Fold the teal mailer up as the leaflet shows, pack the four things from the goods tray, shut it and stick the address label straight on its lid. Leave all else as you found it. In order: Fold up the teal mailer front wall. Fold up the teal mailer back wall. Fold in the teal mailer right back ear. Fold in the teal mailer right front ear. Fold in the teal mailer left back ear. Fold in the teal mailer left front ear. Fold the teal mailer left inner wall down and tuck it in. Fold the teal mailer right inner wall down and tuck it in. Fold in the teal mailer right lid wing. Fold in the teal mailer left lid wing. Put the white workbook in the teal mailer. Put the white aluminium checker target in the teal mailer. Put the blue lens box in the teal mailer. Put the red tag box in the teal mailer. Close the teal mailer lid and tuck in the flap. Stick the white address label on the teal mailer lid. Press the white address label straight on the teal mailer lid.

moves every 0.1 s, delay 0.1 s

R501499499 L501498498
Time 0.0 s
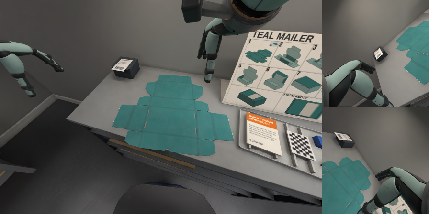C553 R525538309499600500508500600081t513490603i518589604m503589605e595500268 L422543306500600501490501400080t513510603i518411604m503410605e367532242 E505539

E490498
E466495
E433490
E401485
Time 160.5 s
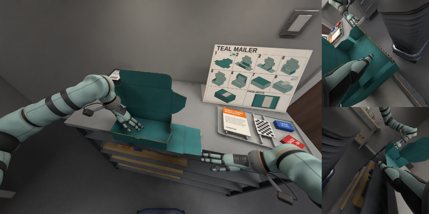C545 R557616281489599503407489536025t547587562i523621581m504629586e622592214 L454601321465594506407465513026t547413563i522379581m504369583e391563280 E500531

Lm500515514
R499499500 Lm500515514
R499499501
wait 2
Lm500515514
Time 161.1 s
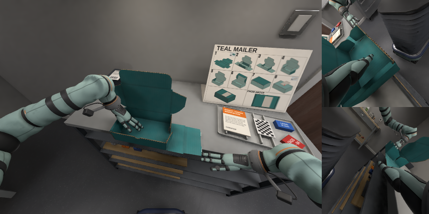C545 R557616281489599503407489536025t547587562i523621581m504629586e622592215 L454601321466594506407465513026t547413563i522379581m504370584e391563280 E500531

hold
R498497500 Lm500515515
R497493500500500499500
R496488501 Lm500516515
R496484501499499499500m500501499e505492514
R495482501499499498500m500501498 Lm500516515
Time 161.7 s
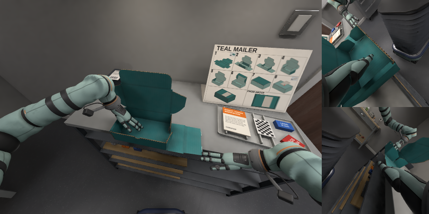C545 R556614282490599504407490536025t547587562i523621581m504628587e623590217 L454601321466594506407465513025t547413563i522379581m503370584e391563280 E500531

R495481502m500501498 Lm500517515
R496481502500499499500m500501498
R496481501499499499500 Lm500517515
R495482501499499498500m500501499
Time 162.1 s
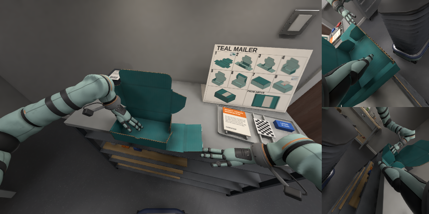C545 R555606282493600503407492535025t547587562i523621581m504628586e627585223 L454601321466594506407465513025t547413563i522379581m503370585e391563280 E500531

R494483502m500501499
R492483502499499499500m500501500 Lm501517515
R491483502499499499500
R490484503500499498500m500501499e500488520
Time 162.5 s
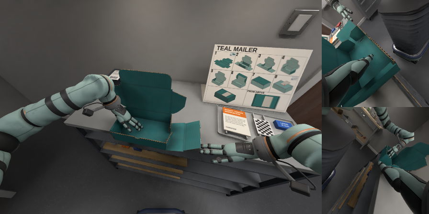C545 R552599283495600501406495534025t547587562i523621581m503629586e629577231 L454601321466594506407465513025t547413563i522379581m503371585e391563280 E500531

R490484504500499498500m500502497 Lm500518515
R490484505499499498500m500502498
R489485506499499499500
R489486507499499499500m500503496
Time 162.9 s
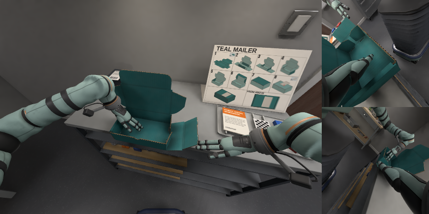C545 R549592285499600500405499532024t547587562i523621581m504627588e629570240 L454601321466594506407465513025t547413563i522379581m503371585e391564280 E500531

R490487506
R491489505500499499500m500502496
R493492505m500502496 Lm501518516
R495495504500500499500
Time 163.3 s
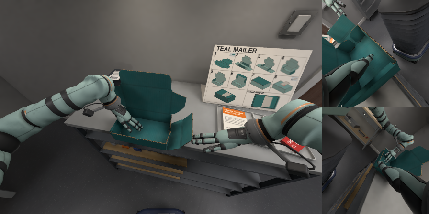C545 R545587287501600499405501531025t547587562i523621581m504628586e627565249 L454601321466594506407465513025t547413563i522379581m504371585e391563280 E500531

R497497501m499503496
R498498500m499504495
hold
Rm500504496
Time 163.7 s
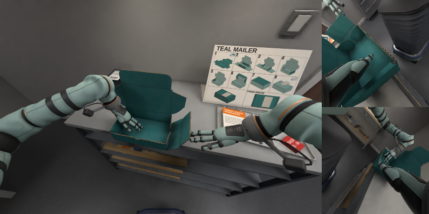C545 R544586288502600499405502531025t547587562i523621581m504630584e626564251 L454601321466594506407465513025t547413563i522379581m504371585e391563280 E500531

Lm500519516
hold
R498498500m500499501
Rm500498503
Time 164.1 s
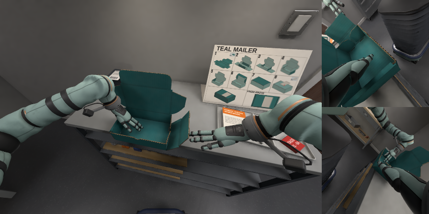C545 R544586288502600499405502531027t547587562i523621581m504632581e626564251 L454601321466594506407465513025t547413563i522379581m504371585e391563280 E500531

R498499500m500498503
Rm500498503
hold
Rm500499501
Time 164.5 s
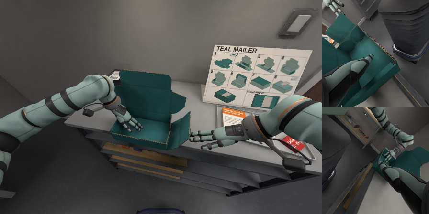C545 R544586288502600499405502531025t547587562i523621581m504629585e626564251 L454601321466594506407465513025t547413563i522379581m504371585e391563280 E500531

Rm500499501
Rm500500499 Lm501519516
R496496502
R492493504500499499500
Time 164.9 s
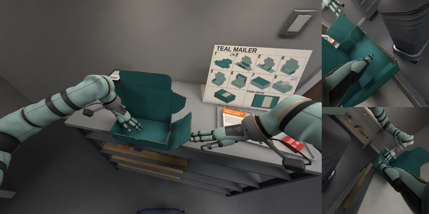C545 R544586288501600499405502531024t547587562i523621581m503627588e626564251 L454601321466594506407465513025t547413563i522379581m504371585e391563280 E500531

R489491507499499498500
R486490509499499498500m500501499
R485490510499499498500
R484491510500499498500
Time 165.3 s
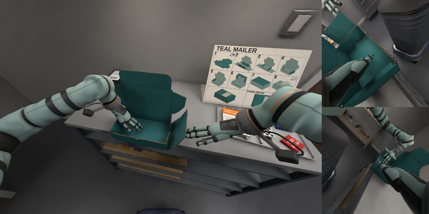C545 R540583291504600498405504530024t547587562i523621581m504627588e623562259 L454601321466594506407465513025t547413563i522379581m504371585e391563280 E500531

R483492510500499498500
R483493509499499498500m499502498
R483494509499499498500
R483495510500500498500m499503497 Lm500520517
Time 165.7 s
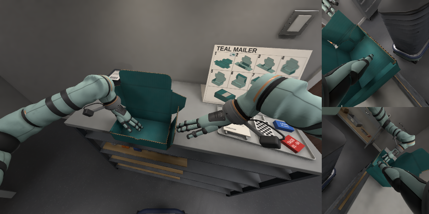C545 R533580295508600497404508528024t547587562i523621581m504627587e616560270 L454601321466594506407465513025t547413563i522379581m504371585e391563280 E500531

R486497508500500498500e485502517
R490498505500499499500m499503497
R494498502m500503497
Rm500502498
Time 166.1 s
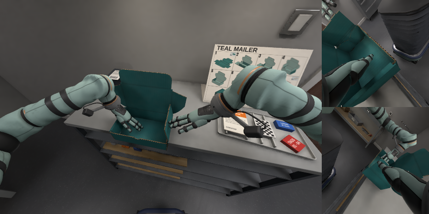C545 R527579298510599496404511527025t547587562i523621581m503629585e610559277 L454601321466594506407465513025t547413563i522379581m503371585e391563280 E500531

R499499500m500502497 L496506499
hold
Rm500499501 L496507500
Rt507495503i499496504m500499501
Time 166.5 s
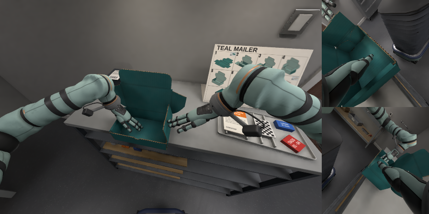C545 R527578298510599496404511527026t547587562i523621581m503630584e610559277 L454600320466594506407465513025t547413563i522379581m503371586e391563280 E500531

Rt518476515i498489511m500491509 Lm501519516
Rt514451530i496477518m500480514
Rt488430538i496477517m500470515
Rt454428528m500471509 Lm501519515
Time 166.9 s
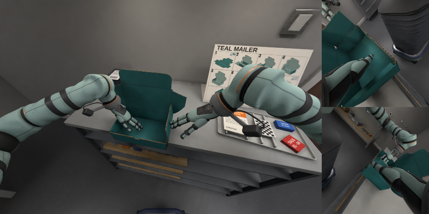C545 R527578298510599496404511527035t563567576i520610592m503619596e610559277 L454600321466594506407465513025t547413563i522379581m503371586e391563280 E500531

Rt455447513i499490505
Rt468470501i500493503m500491501
Ri500497501m500495500
R498499500t493500499i500497501m500496500
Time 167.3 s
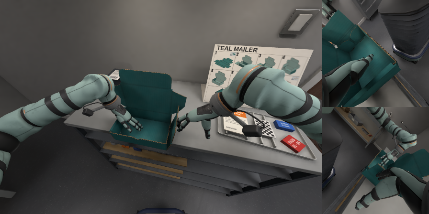C545 R527578298510599496404511527081t520496605i518591604m503590605e610559277 L454600321466594506407465513025t547413563i522379581m504372586e391563280 E500531

R495499502501499503500t497508500i500493501m500493500
R491499505502499507500t498514500i500489500m500489500
R486498507502498510500t499513500i500491500m500488500
R483498508503497512500t499505500i500494499m500488500
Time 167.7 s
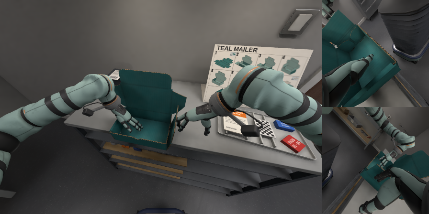C545 R525578300505600498404505526068t513500605i518581607m504581605e609562277 L454600321466594506407465513025t547413563i522379581m504372586e391563280 E500531

R481499509504497513500t500505500i500493499m500495500
R481499509503497513500i500498500m500496500
R485499507503498510500i500497500
R490500505502499507500t500503500 Lm501518515
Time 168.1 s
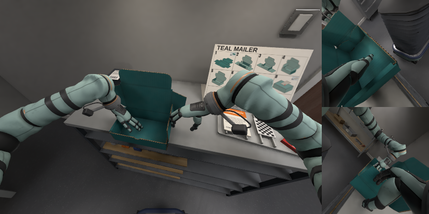C545 R517578304486599502403486521050t513508604i518572606m504570605e605572277 L454600321466594506407465513025t547413563i522379581m504372586e391563280 E500531

R494500502501499504500t500509500i500495500m500498500
Rt501516498i500491499m500495499
R498499500t500498500i500499500m500502500
Ri500502500
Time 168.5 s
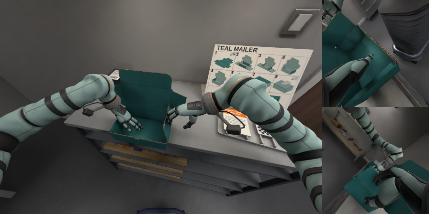C545 R514578305479598504404479519037t513517604i518567605m504566605e604576277 L454600320466594506407465513025t547413563i522379581m504372586e391563280 E500531

Rm500505501
Rm500504500
R497500500500500502500
R495501501501500504500 Lm501517515
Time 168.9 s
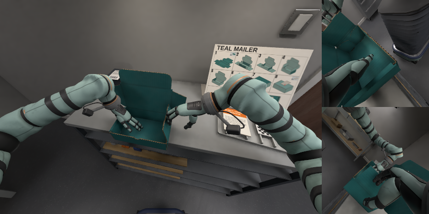C545 R514578305479598504404479519046t513510604i518569606m504569605e604576277 L454600321466594506407465513025t547413563i522379581m504372586e391563280 E500531

R492503501502500506500e493519495
R490504502502500508500
R490505502502500509500m499502500
R491506501502500509500
